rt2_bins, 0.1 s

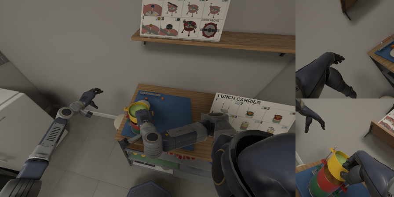R 440 -80 1047, 47 -5 -88, 88 -2 47, 0, tips 15 39 123, 21 52 125, 4 52 126, -11 59 121, -27 49 109. L 698 149 1017, 50 -33 -80, -68 43 -60, 96, tips 15 12 123, 21 -106 124, 4 -106 125, -13 -107 122, -28 -104 102. Base. Camera 111 -23 1563, 66 -20 -72, -29 -96 0

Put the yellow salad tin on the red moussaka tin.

0 127 128 121 128 128 128 254 128 128 128 128 128 128 128 128 128 128 128 128 128 128 128 128 128 128 128 128 128 0 128 128 128 128 128 128 128 128 128 128 128 128 128 128 128 128 128 128
